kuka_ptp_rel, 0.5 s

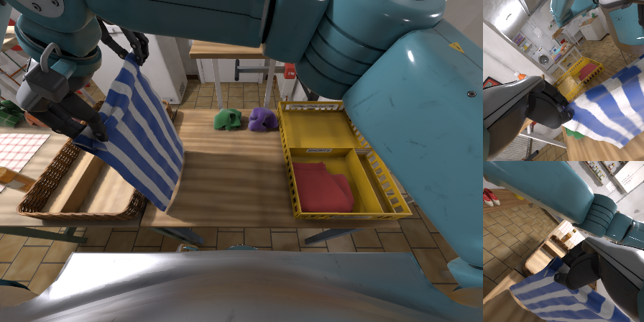R joints 110 -19 -82 71 100 -60 3, 324 268 357, 0 0 -100, 1 100 0, 5, tips 15 38 124, 21 57 125, 4 58 125. L joints 92 38 -50 56 110 -103 -63, 544 258 386, 0 -15 -99, 1 99 -15, 3, tips 16 -39 123, 21 -57 124, 4 -57 125. Torso joints 339. Base. Head 0 57. Camera 127 1 581, 54 0 -84, 0 -100 0

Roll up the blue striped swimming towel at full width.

R: PTP_REL {A1 -5.00, A2 10.48, A3 -9.27, A4 17.24, A5 -6.92, A6 9.30, A7 6.72}
R: GRIP(0.0)
L: PTP_REL {A1 -10.68, A2 -0.68, A3 -1.53, A4 11.55, A5 -2.33, A6 12.04, A7 3.11}
L: GRIP(0.0)
SET_torso({t1 1.3})
